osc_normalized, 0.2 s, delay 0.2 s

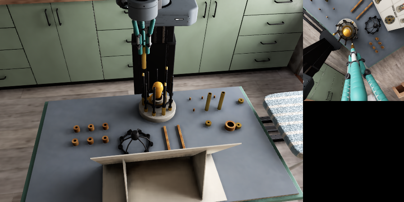R 430 -60 325, 0 0 -100, 99 11 0, 15. Base. Camera 1279 -61 863, -72 3 -69, 3 100 1

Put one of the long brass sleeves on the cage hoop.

[0.000, 0.001, -0.009, 0.000, 0.000, 0.000, 0.85, 0.000, 0.000, 0.000]
